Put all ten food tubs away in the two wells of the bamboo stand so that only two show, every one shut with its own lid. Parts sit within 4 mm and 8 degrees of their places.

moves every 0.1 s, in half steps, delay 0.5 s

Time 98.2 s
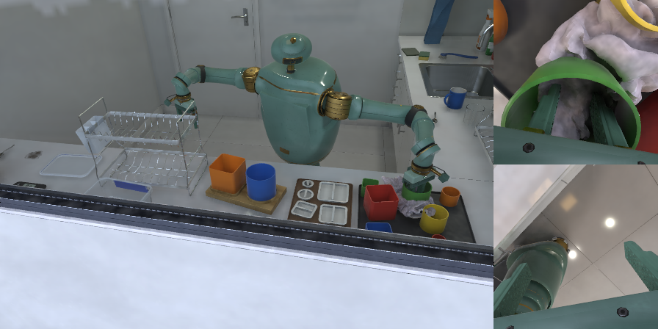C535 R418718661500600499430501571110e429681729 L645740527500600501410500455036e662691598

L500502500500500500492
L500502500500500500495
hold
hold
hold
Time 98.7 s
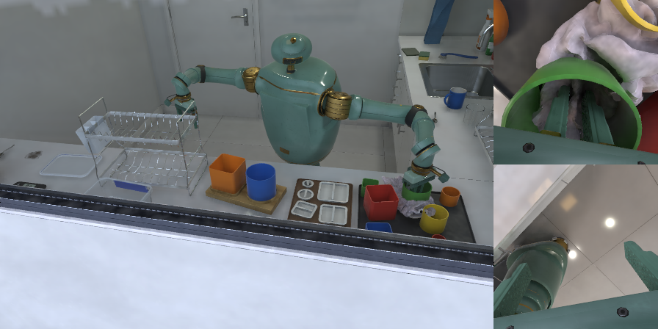C535 R418718661500600499430501571110e429681729 L645740527501600502410501456007e662691597

L502498500
L500494500
L500490500
L500484500
L500482500
L502484500
L502486500e500500498
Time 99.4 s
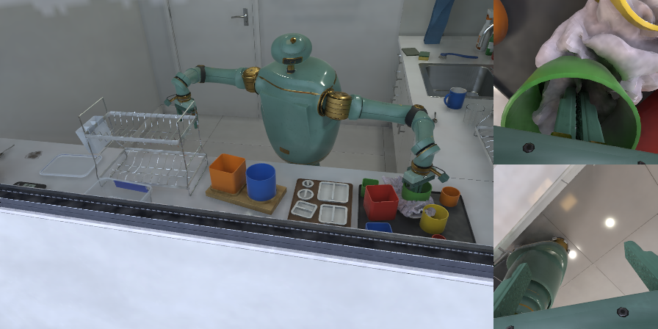C535 R418718661500600499430501571110e429681729 L645740527500600502410501456003e662691597

L502488500
L502492500
hold
hold
L500498502
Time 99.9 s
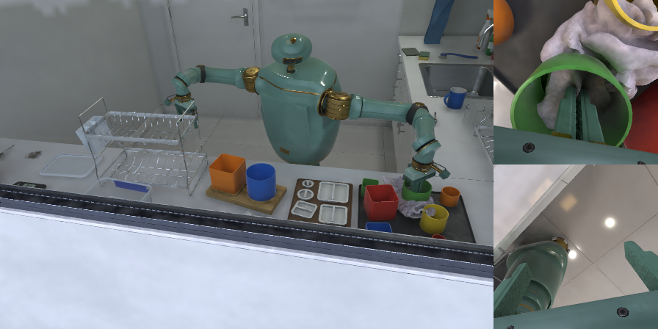C535 R418718661500600499430501571110e429681729 L645736527501600501410501456003e662688597

hold
L500498500
L500498500
L500494500
L500492500
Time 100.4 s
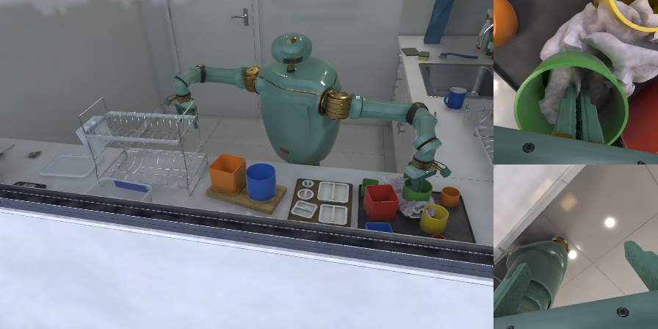C535 R418718661500600499430501571110e429681729 L645735527500600502410501456003e662688597

L500488502
L500482502
L500480500
L500482500
L502486500
L502490500
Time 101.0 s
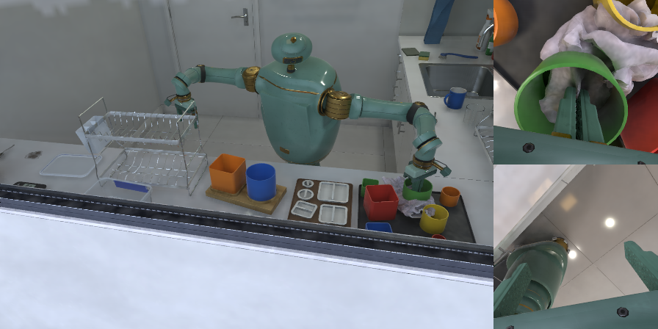C535 R418718661500600499430501571110e429681729 L645734527500600501410501456003e663687597

L500492500
L500494500
L500496502
hold
hold
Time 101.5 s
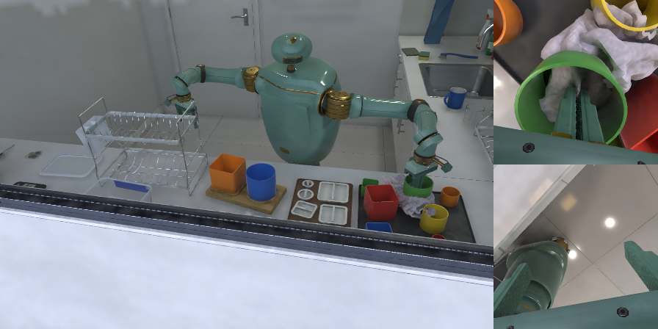C535 R418718661500600499430501571110e429681729 L645729527500600501410501456003e663684597

hold
L500496502
L500494504
L500492510
L500488512e502502508
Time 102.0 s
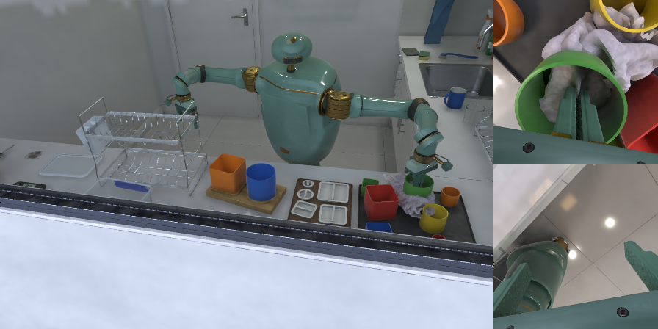C535 R418718661500600499430501571110e429681729 L645728527500600502410501456003e663683597

L498486512
L498488512
L500488512
L500488512
L500490510
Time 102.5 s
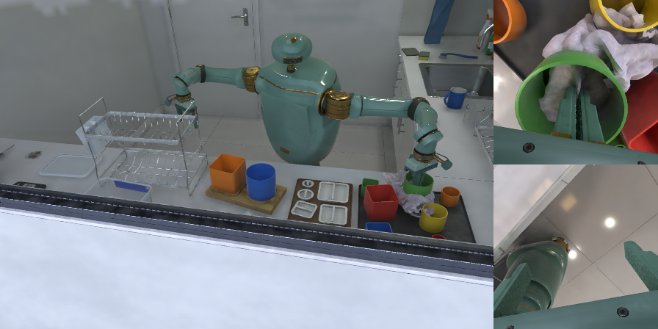C535 R418718660500600499430501571110e429681729 L645727528501600501410501456003e663683598

L502490506
L502494504
L500496504
hold
hold
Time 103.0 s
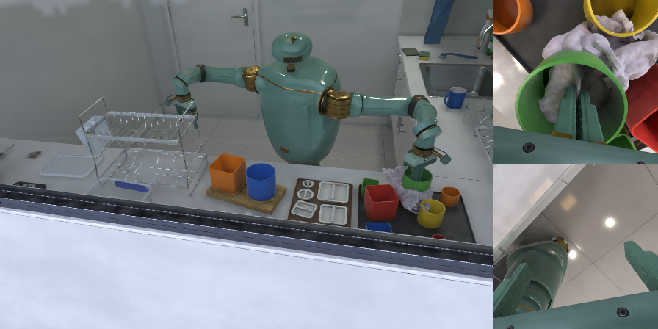C535 R418718661500600499430501571110e430680729 L645724531501600501410501456003e663682600

hold
hold
L502500500500504500500
L504500500500508500500
L508500498500512500500
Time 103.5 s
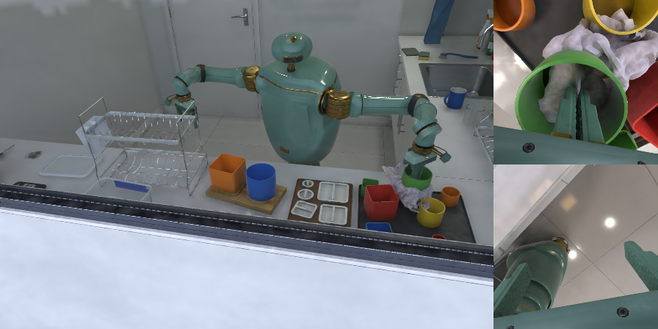C535 R418718661500600499430501571110e430680729 L645723532500600502410501456003e664681601

L510500498500514500500
L510502498500516500500
L510502498500518500500e498518498
L510502498500518500500
L508502498500518498500
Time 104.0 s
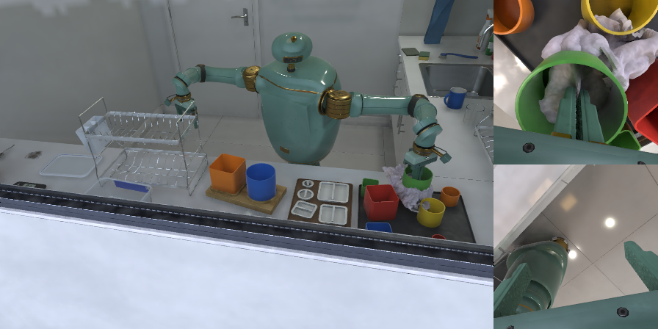C535 R418718661500600499430501571110e430680729 L646723532500600502408501460003e664681601

L510502498500518498500
L510502498498516500500
L510502498498516500500
L510502498500518500500
L510502500500518500500
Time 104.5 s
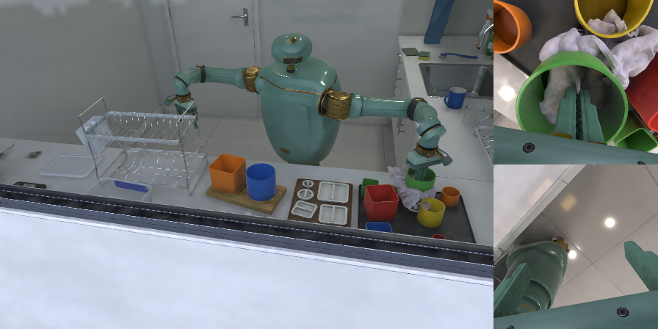C535 R418718660500600499430501571110e429681729 L648724531501600502403501475003e663684601

L508504500500516500500e498516498
L506510500500510500500e498520500
L502516500500506500500e498516500
L500518500e498516502
L500518500e498514502
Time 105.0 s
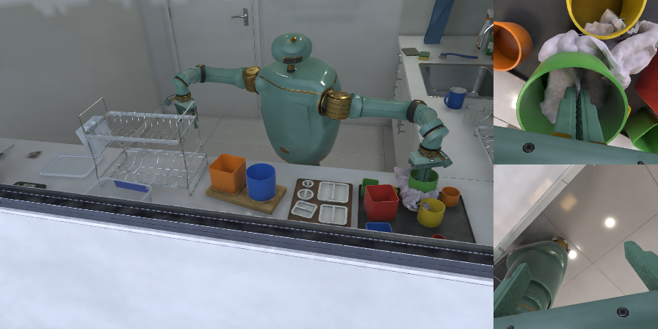C535 R418718661500600499430501571110e429681729 L651725530501600501400501493003e663687601

L500520502e498514504
L500518502e496516500
L498514500
L500510500
L502508500
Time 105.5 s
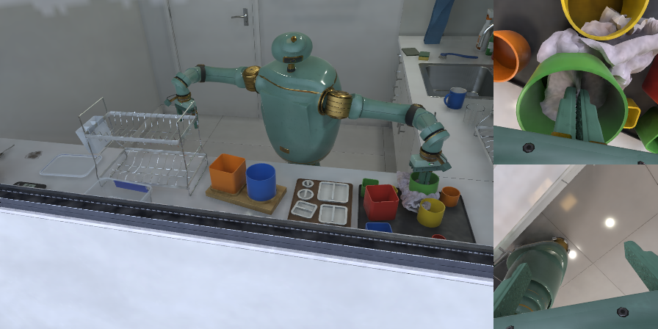C535 R418718660500600499430501571110e430680729 L652730530501600501400501498003e662692601

L502506500
hold
hold
hold
L500500502500500500523
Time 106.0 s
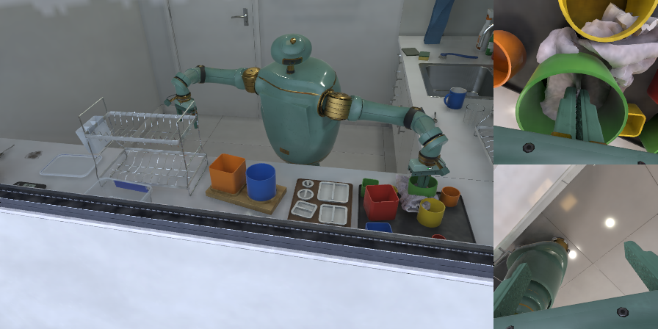C535 R418718661500600499430501571110e429681729 L652734530501600501400501498003e662695601

hold
hold
hold
hold
hold
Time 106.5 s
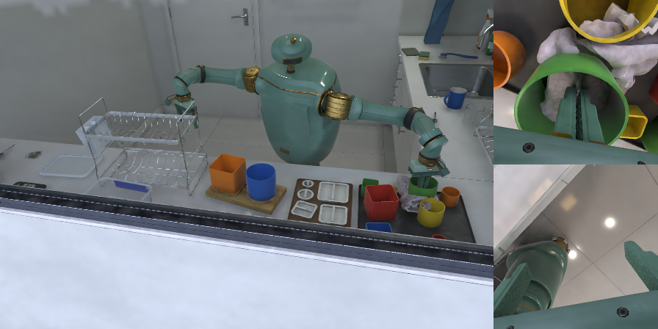C535 R418718661500600499430501571110e429681729 L652734530501600501400501498009e662695601

L500488500
L500474500
L502460500
L502454500e504470494
L502454500e504472492
L502458498e504470494
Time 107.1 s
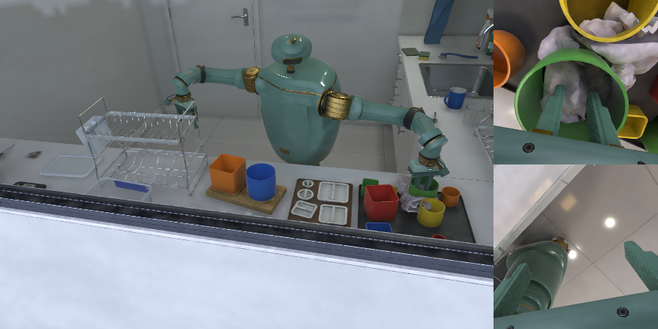C535 R418718661500600499430501571110e429681729 L652734530501600501400501498026e662695601

L500464500e502472496
L498470500e500478496
L498476500
L500486502
L502494502
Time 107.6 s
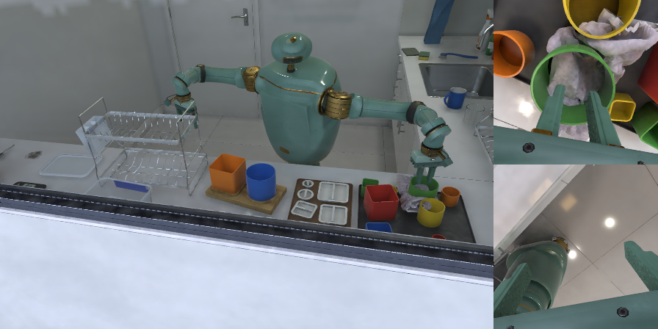C535 R418718660500600499430501571110e430681729 L652723530501600501400501498026e663688600

hold
hold
hold
L484494506504500500490
L464488512506500500500
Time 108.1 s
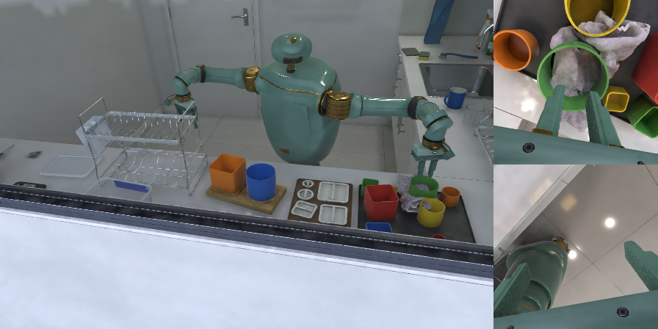C535 R418718661500600499430501571110e429681729 L652717530501600501400501498026e663682599

L448484516508500500500e500468490
L438480518510500500500e498462484
L442482514510500502500e494462482
L452484510508500502500e494468482
L466488508506500502500e496474486
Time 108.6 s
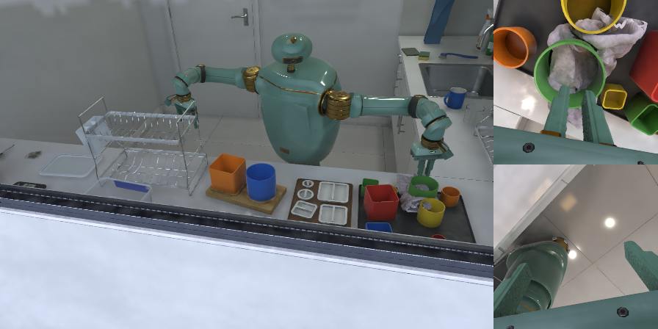C535 R418718661500600499430501571110e429681729 L649716531501600503400501498016e663681599

L478492506504500502500e496478492
L490496504
L496498500502500500500
hold
hold
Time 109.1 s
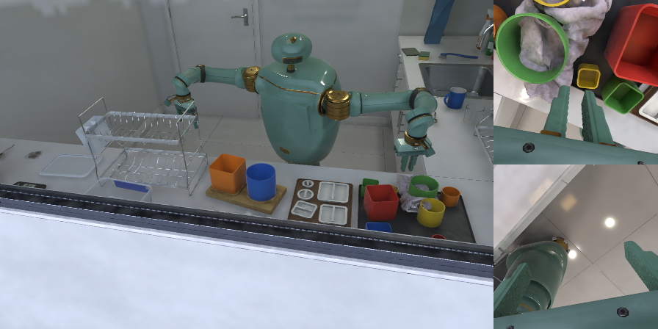C535 R418718660500600499430501571110e430680729 L634711535501599511400501498016e662670595

hold
hold
L484500486496502500500
L466500470494504500500
L446502454492504500500e486510444
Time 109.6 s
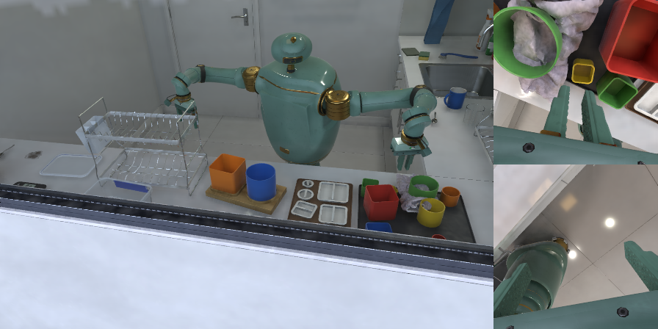C535 R418718661500600499430501571110e429681729 L633711535501599512400501498016e662668594

L430504444490506502500e480516430
L424504438488508502500e474516424
L426502436488508500500e468514424
L426502436488508502500e464514426
L424504434488508502500e460516428
L424506436488506502500e454514430
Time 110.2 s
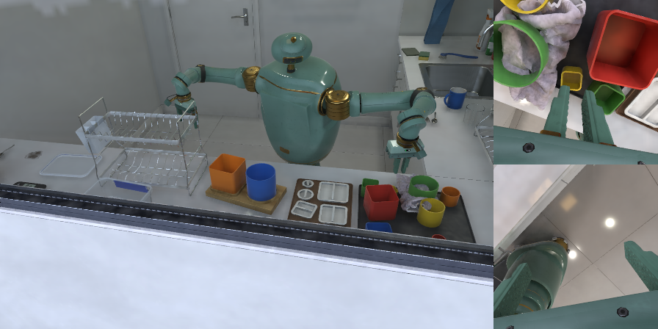C535 R418718661500600499430501571110e429681729 L626711529501600509400501500016e660669587

L422506436488506502500e450516434
L422502438486508500500
L426502440486508500500
L436508438488508502500
L444520432488506502500
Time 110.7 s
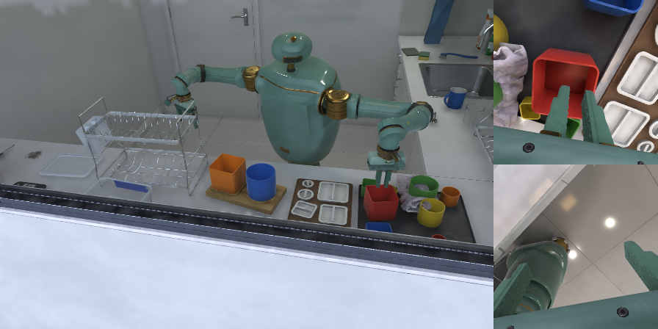C535 R418718660500600499430501571110e430680729 L605712511500600499400500508016e651673566

L450530426490506502500
L454536426490506502500
L454540426488504502500
L454542426488504502500
L454544424490504502500
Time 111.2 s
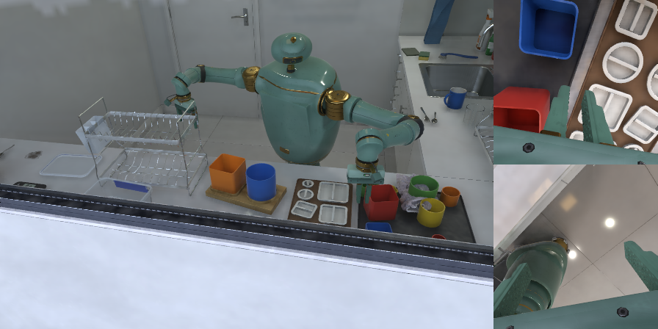C535 R418718661500600499430501571110e429681729 L585714493499599489401501514016e636677549

L454544424488506502500e432516474
L458540428488506502500e434514478
L464536432488504502500
L470532442490502502500
L476524452492502502500
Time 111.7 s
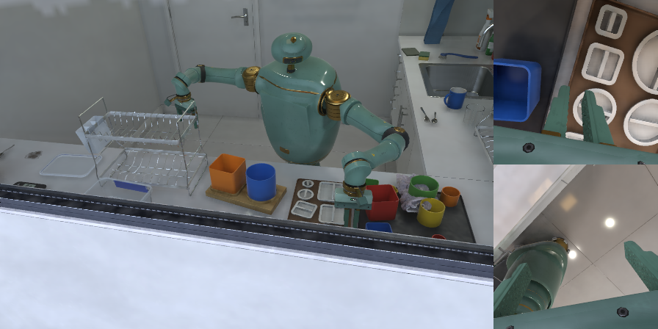C535 R418718661500600499430501571110e429681729 L571724473497598481402500519016e620682539

L484516468494502500500
L490508480496502500500
L496504490
hold
hold
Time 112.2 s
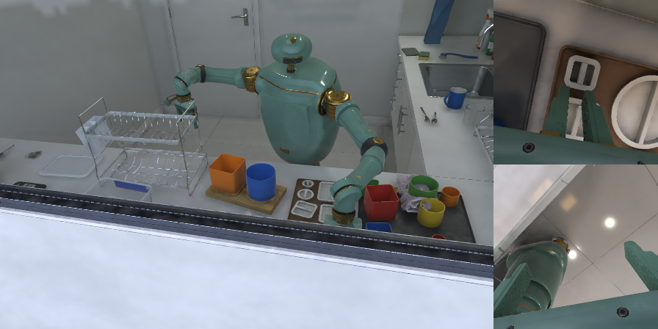C535 R418718660500600499430501571110e429681729 L560735454494596474403500523016e601686532

hold
hold
L502506500
L504514500
L504522502
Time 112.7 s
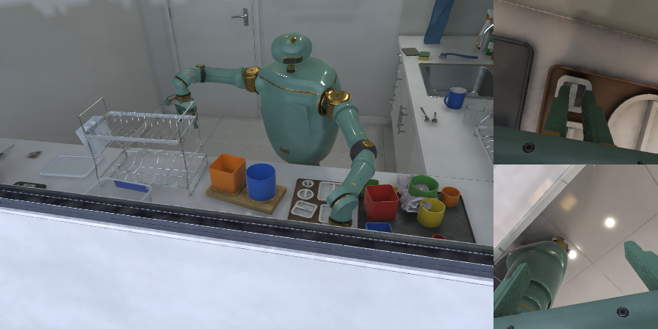C535 R418718660500600499430501571110e429681729 L557737449493596471403500524016e593687531

L502522504498502500500
L502516502
L502508500500500500500
L500506500
L500504500
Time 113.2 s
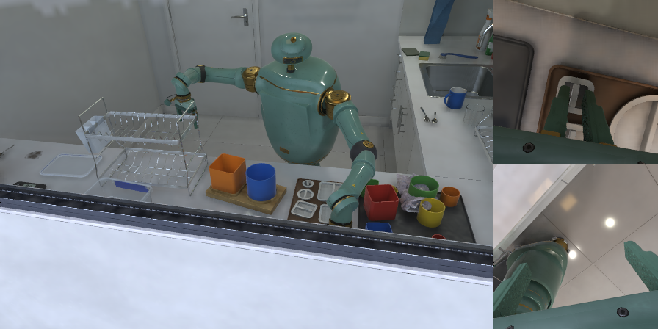C535 R418718660500600499430501571110e429681729 L557740449493596471403500524016e593689531

L500504500
L500506500
hold
hold
hold
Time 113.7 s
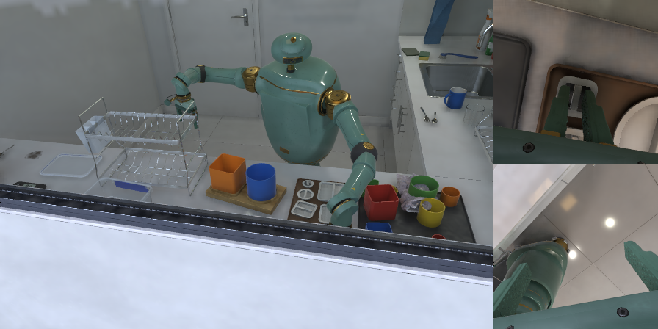C535 R418718661500600499430501571110e429681729 L557743449493595471403501525016e594690532

L500506500500500500493
hold
L500506500
hold
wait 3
L500500500
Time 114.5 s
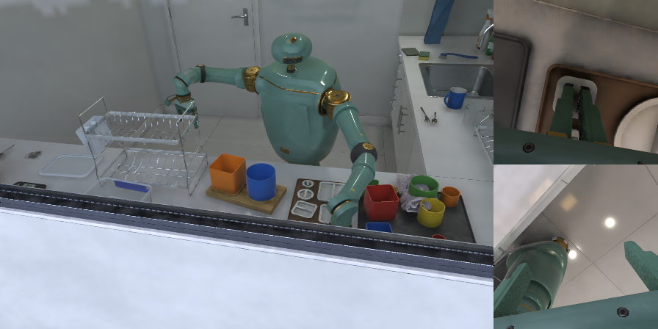C535 R418718660500600499430501571110e429681729 L557744449493595471403501525008e594690532

L500502500
L500502500
L500502500
hold
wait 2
L502500502500500500491
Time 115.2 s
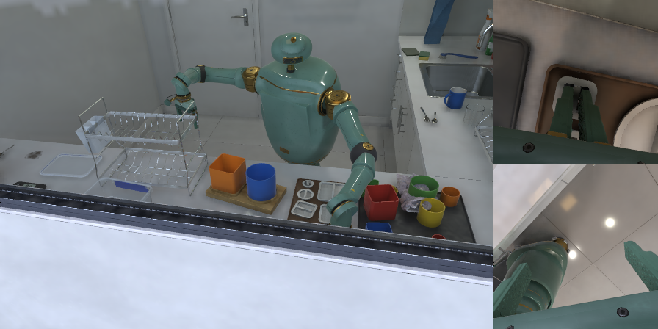C535 R418718661500600499430501571110e429681729 L557744449493595471403501525008e593690532

hold
hold
hold
hold
hold
L500492500
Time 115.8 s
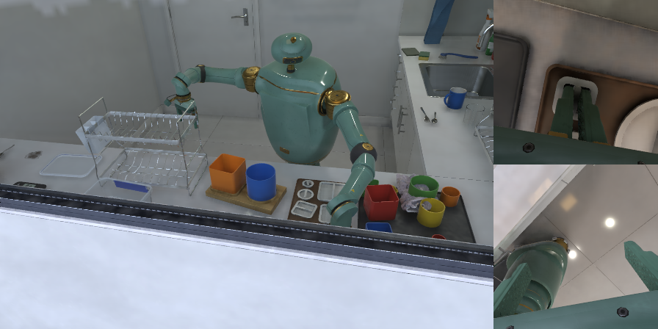C535 R418718661500600499430501571110e429681729 L557745449493595471403501525007e593691532

L500486502
L500478502
L502472500
L502474500
L502480500
L502486500
L502490502
hold
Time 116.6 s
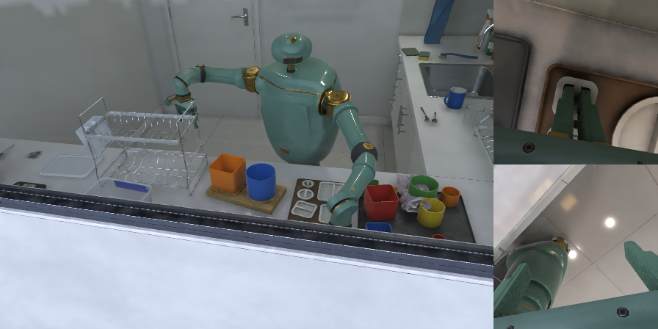C535 R418718660500600499430501571110e429681729 L557741449493595471403501525007e594689532

hold
hold
hold
L500498500e492512502
Le488524502
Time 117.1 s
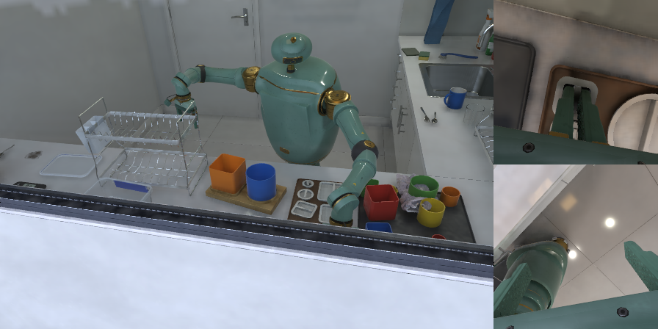C535 R418718660500600499430501571110e429681729 L558737449493595471403501525007e594688531

Le488528504
Le486528504
Le484526504
Le480526504
Le478524504
Le476524504
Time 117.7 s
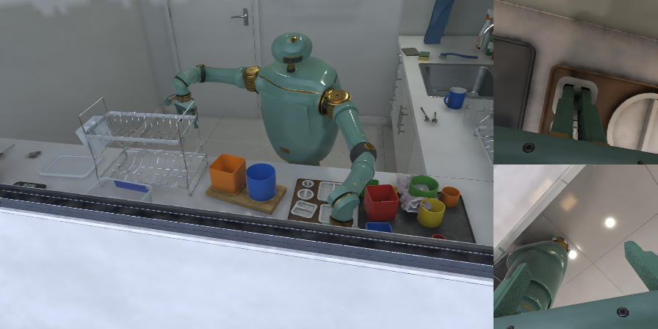C535 R418718661500600499430501571110e430681729 L558737449493595471403500525007e593690532

Le474522506
Le470520506
Le468516506
Le468514506
Le466512506
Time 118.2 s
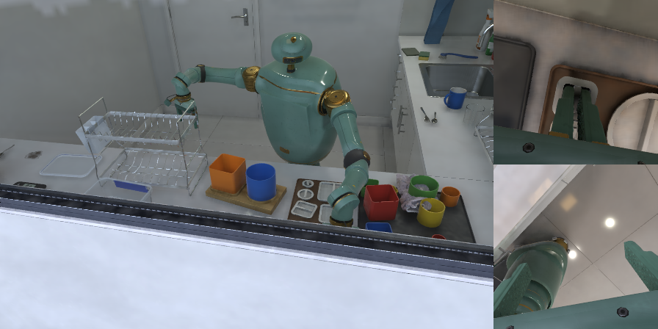C535 R418718660500600499430501571110e430681729 L558737449493595471403500525007e588697533

Le464508506
Le464504506
Le464502506
Le466500506
Le466496506
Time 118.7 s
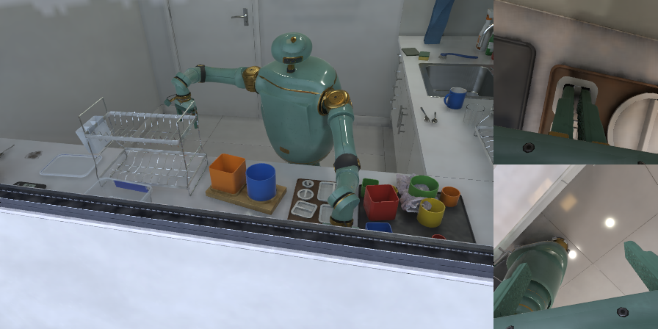C535 R418718661500600499430501571110e430681729 L558737449493595471403500525007e580702534

Le466492506
Le468490506
Le468488504
Le470486504
Le472482504
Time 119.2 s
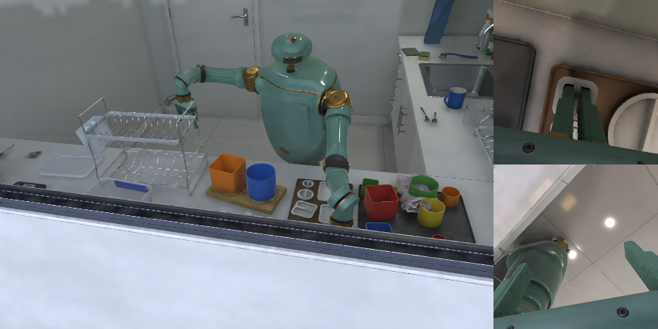C535 R418718660500600499430501571110e429681729 L558737449493595471403500525007e571704536

Le474480504
L502494506e472486506
L508486520500498500500e464502514
L518474540500496500500e456514524
L530462562500494498500
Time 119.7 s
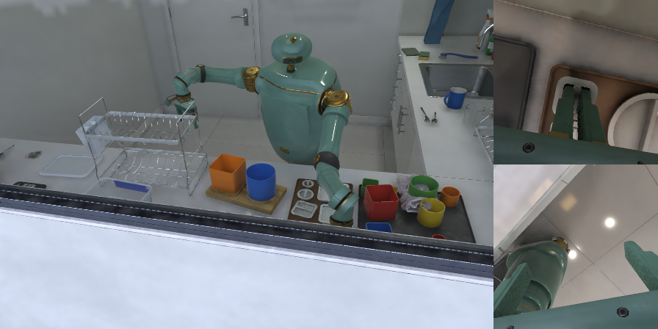C535 R418718660500600499430501571110e429681729 L558737449493595471403500525007e562701537

L540454576502494498500
L542454580502494500500
L542452582502492500500
L540450584502492498500
L540454584502494498500
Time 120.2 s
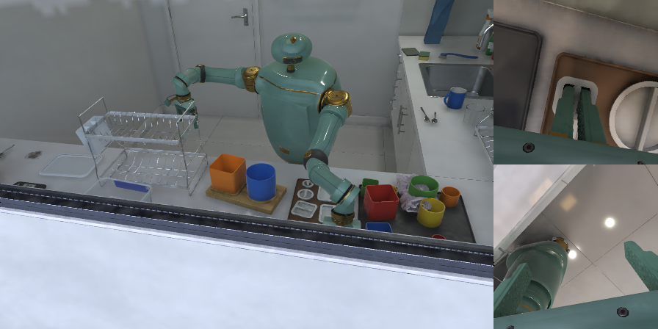C535 R418718660500600499430501571110e429681729 L560733455493595470403500523007e553700541

L550464584502492500500
L560476580502490500500
L566488576502488500500
L568494574502488500500
L570496574502488498500
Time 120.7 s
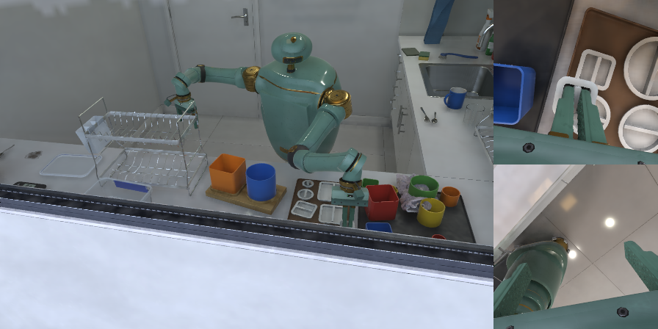C535 R418718661500600499430501571110e429681729 L571721478495595469401501517007e539700550

L572496574500486498500
L574496574500486500500e514484482
L576494574500488500500e518468476
L574494574502488498500e526472472
L572496576502486498500e532478470
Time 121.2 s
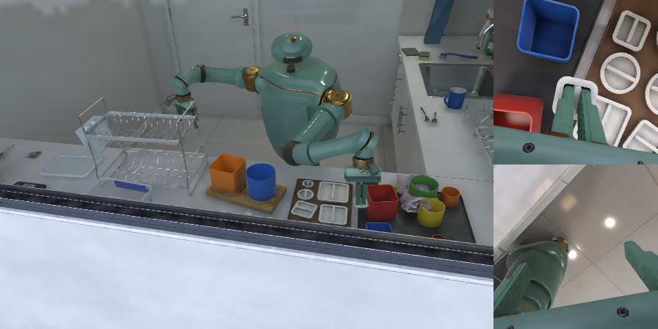C535 R418718660500600499430501571110e430681729 L588717499498595470400500507007e535698553

L570496572500486498500e542478466
L572498570500488498500e554474460
L576506568500490498500e570480456
L574518562e574488460
L556536542e556510478
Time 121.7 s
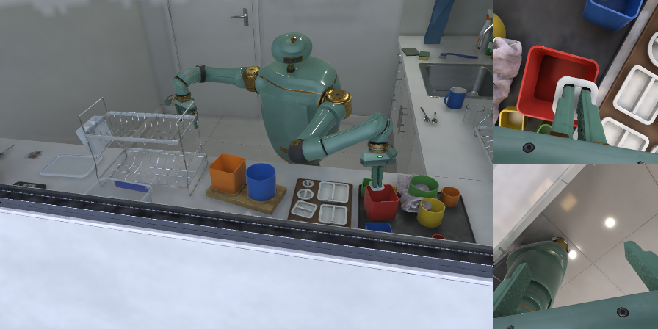C535 R418718661500600499430501571110e430681729 L607716520502595470400500495007e539693547

L532552522500498498500
L514556510
L504550502
L502536500
L502522500
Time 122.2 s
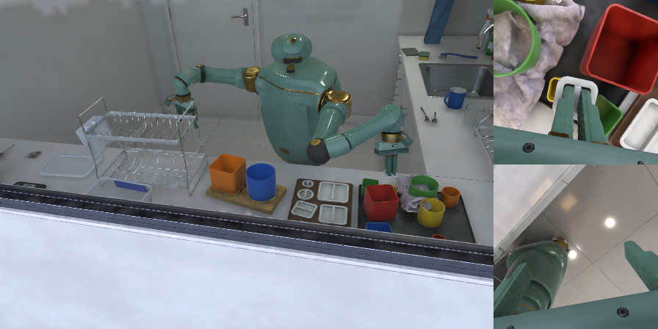C535 R418718660500600499430501571110e429681729 L625720539504595470401500487007e555687537

hold
L500502500
L500500500
hold
hold
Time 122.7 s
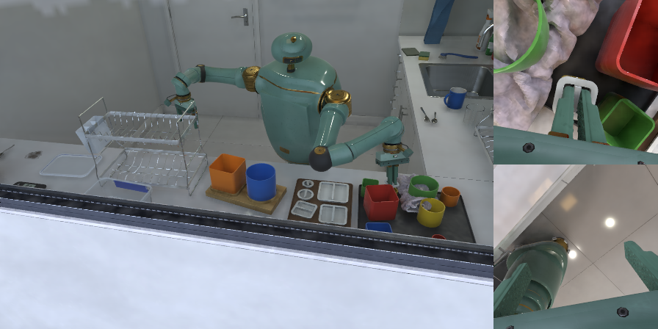C535 R418718661500600499430501571110e430681729 L628733540505595471401501486007e557696538

L500504500
L500508500
L500510500
L502510500500502500500
L502508500
L502506502
hold
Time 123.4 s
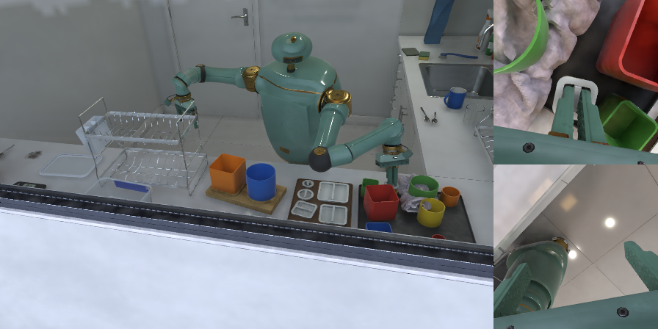C535 R418718661500600499430501571110e430681729 L628734540505595470401501486007e557696538

L500500500
hold
hold
hold
L500502502
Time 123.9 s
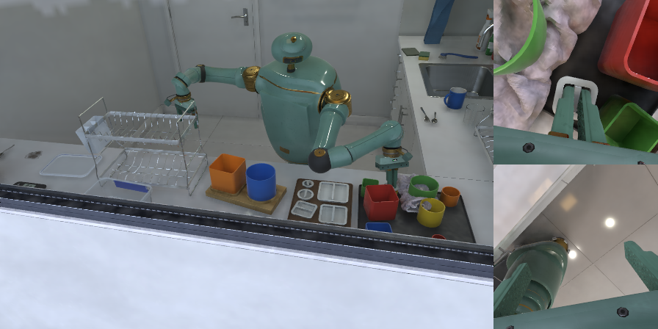C535 R418718661500600499430501571110e430681729 L628737540505595471401501487007e557698539

L500504502
L500506502498502500500
L502508502
L502508502
L502508500
L500506500
L500504500
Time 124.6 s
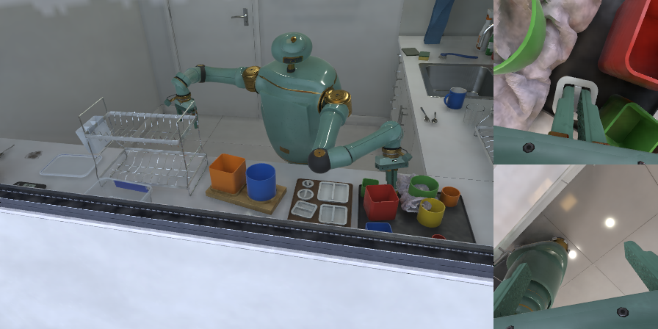C535 R418718661500600499430501571110e430681729 L628737540505595471401501487007e557698539

L500504500
L500506500
hold
hold
hold
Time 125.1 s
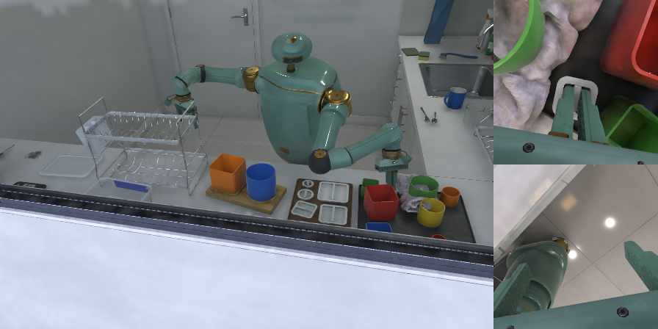C535 R418718661500600499430501571110e430681729 L628739540504595470401501488007e557699539

hold
L500508500
L500510502
L500512502
L500512502
L500514500
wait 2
L500516500
